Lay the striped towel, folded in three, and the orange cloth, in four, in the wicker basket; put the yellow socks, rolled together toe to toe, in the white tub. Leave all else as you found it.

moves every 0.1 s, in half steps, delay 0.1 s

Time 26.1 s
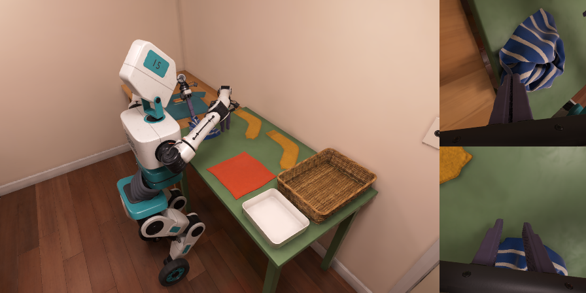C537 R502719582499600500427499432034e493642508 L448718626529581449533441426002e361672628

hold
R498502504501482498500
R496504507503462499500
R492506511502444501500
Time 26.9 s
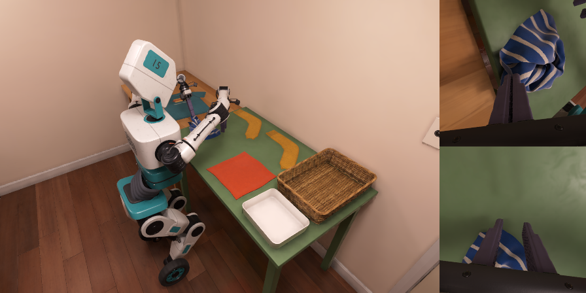C537 R500720585499600502480502402034e493645509 L448718626530581449533441426002e360672628

R487506516504424500500
R488506514503424499500
R490508515503424499500
R488508514503424499500
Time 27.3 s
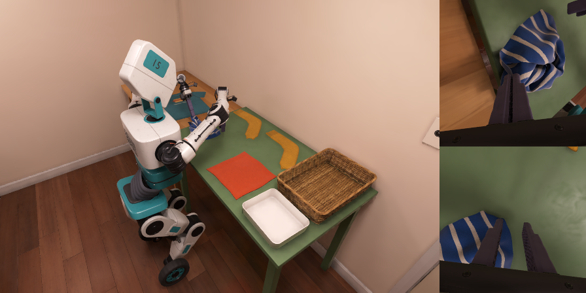C537 R497722588498600503538504408034e493649511 L448718626530581449534441426002e360672628

R488506514504428500500
R492504510502454501500
hold
R500500500
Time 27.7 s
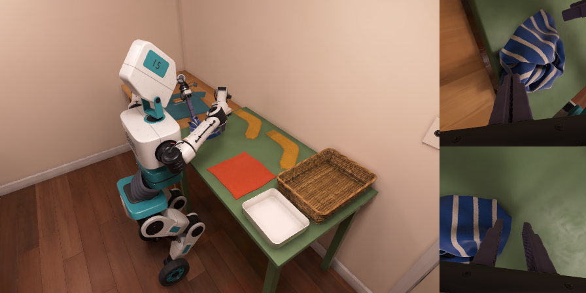C537 R495723591496600504573505432034e491652513 L448718626530581449533441426002e360672628

hold
R498506499
R485532499
R474556497
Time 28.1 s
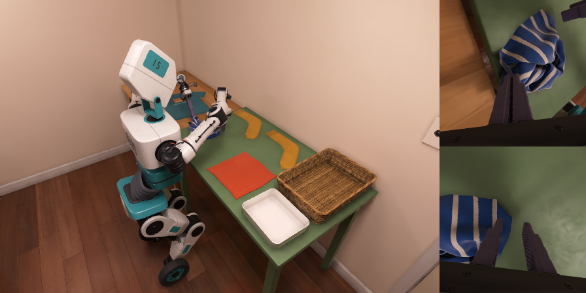C537 R495724590496600504572505431034e491653513 L448718626530581449533441426002e360672628

R481550497501500498500
R496528500
R500512500
hold
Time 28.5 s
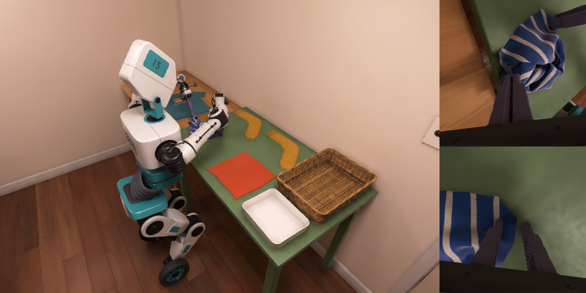C537 R491733590497600504573505431034e493655513 L448718626530581449533441426002e360672628

R500504500499500502466 L500500500
hold
hold
R497502501502500501500 L500500500
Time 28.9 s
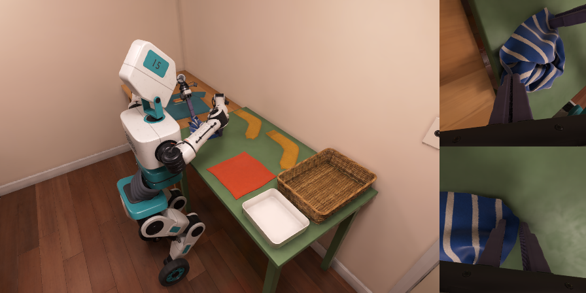C537 R492733590496600504572505431014e493656513 L448718626530581449533441426002e360672628

R497504501
hold
hold
R500500500
R500494500
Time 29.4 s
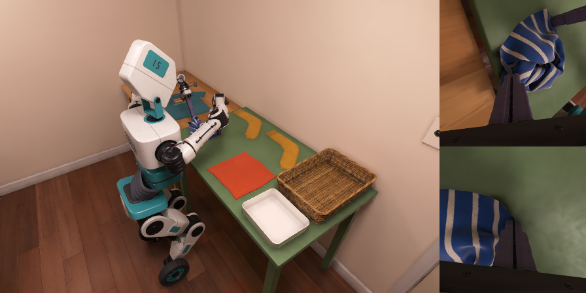C537 R491733590496600504572506431001e493656513 L448718626530581449533441426002e360672628

R504476493 L502498496
R509456487e505466487 L506498489
R515452481 L511496483
R518456476 L516496479
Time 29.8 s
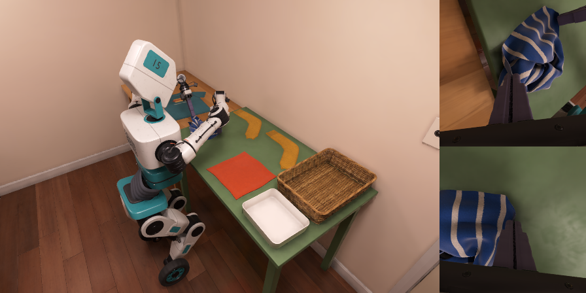C537 R493726588496600504572506431001e494652511 L449718624530581449534441426002e360672628

R521464470 L524494472e511492504
R523470467 L528494470
R515484476 L520496479
hold
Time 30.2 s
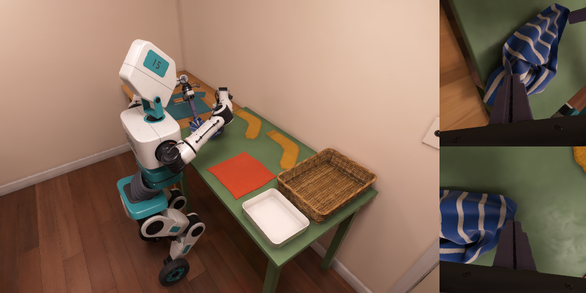C537 R497719582496600505572506431001e498646505 L454716618529581449533442426002e363671629

hold
hold
R500500500
hold
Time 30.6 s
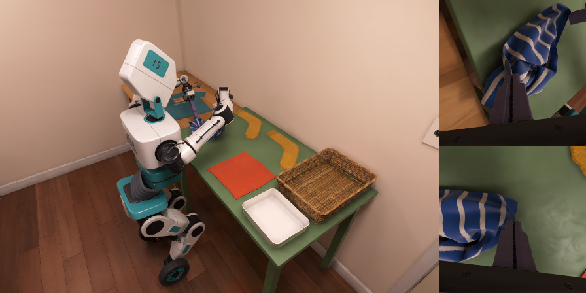C537 R498719581496600504572506431001e499645504 L454716618530581449533441426002e363672629

hold
hold
hold
hold
hold
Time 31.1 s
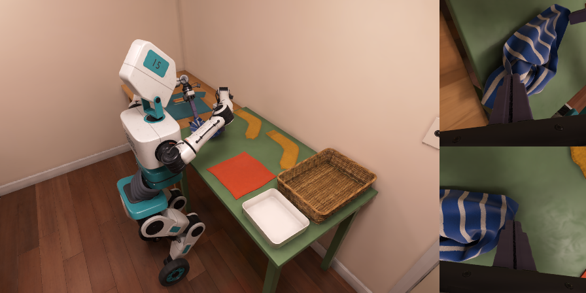C537 R498719582496600504572506431001e499645504 L454716618530581449533441426002e363672629

hold
hold
hold
hold
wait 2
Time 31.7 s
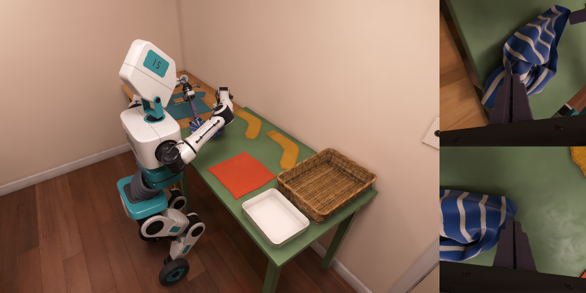C537 R498719582496600504572506431001e499645504 L454716618530581449533441426002e363672629

hold
hold
hold
hold
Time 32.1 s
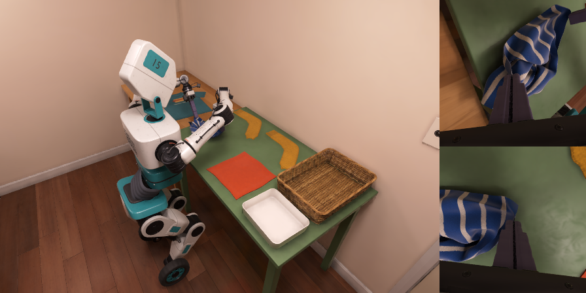C537 R498719582496600504572506431001e499645504 L454716618530581449533441426002e363672629

hold
hold
hold
hold
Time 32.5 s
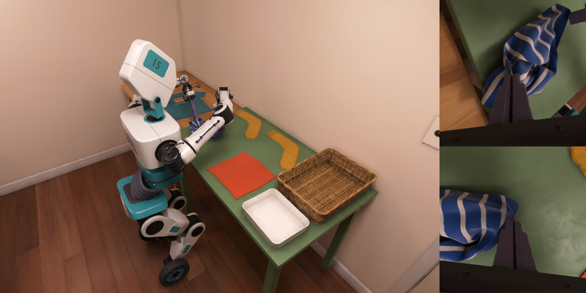C537 R498719582496600504572506431001e499645504 L454716618530581449533441426002e363672629

hold
hold
hold
hold
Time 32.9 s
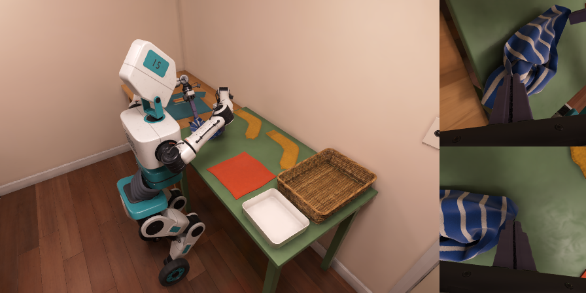C537 R498719581496600504572506431001e499645504 L454716618530581449533441426002e363672629

hold
hold
hold
hold
hold
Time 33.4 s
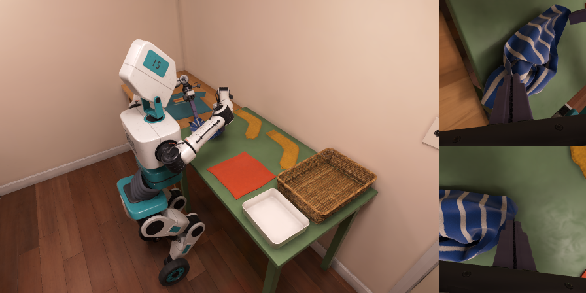C537 R498719582496600504572506431001e499645504 L454716618530581449533441426002e363672629

hold
hold
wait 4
R503512490 L505502496
R507524479 L512502491
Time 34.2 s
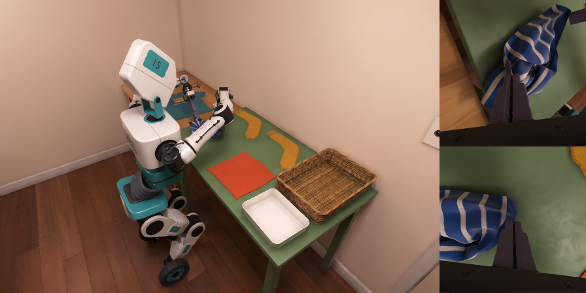C537 R498719581496600504572506431001e499645504 L454716618530581449534441426002e363672629

R509536471 L519504485
R507542470 L521506482
R501544473 L519506483
R495538477500500500525 L516504488
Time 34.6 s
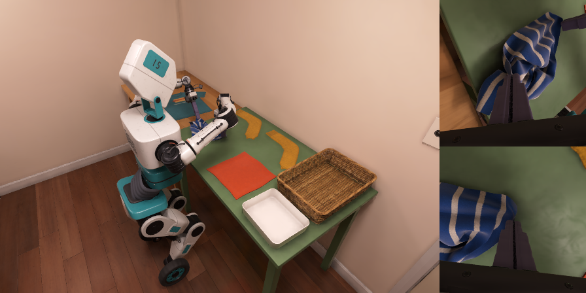C537 R499728575496600504572506431001e504646499 L458717615529581449534441426002e366672630

R496524486 L510502494
L503502499
R500500500
hold
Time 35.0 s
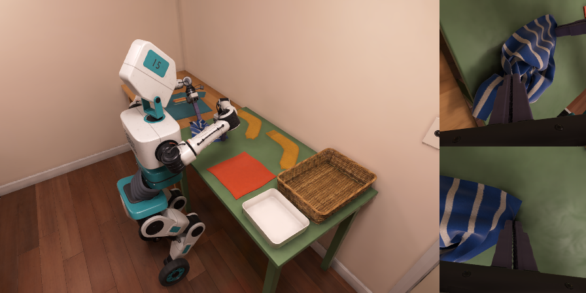C537 R498732573496600504572506431013e506648497 L460718614530581449533441426002e367672630

hold
R500494500500502500508
R507468495500508500500
R514442492500518500500
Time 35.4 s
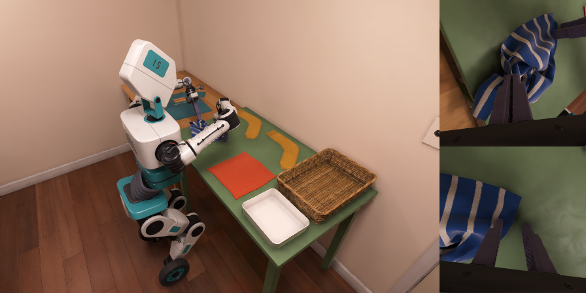C537 R499731573496600504572505430034e506647497 L460718614530581449533441426002e367672630

R521452495498542499500
R521480503496564500500
R521492507496574500500
R522492510497576501500
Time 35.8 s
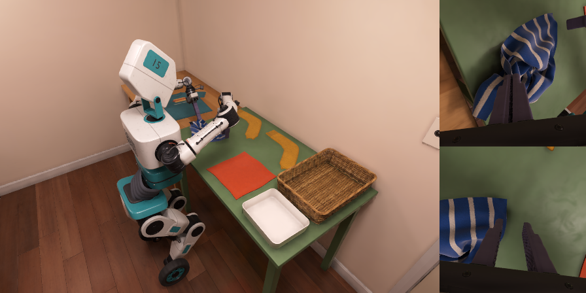C537 R503722572498600503542504409034e505642495 L460718614530581449534441426002e367672630

R523492508497576501500
R521492507497574501500
R523492508496574498500
R521492507496576500500
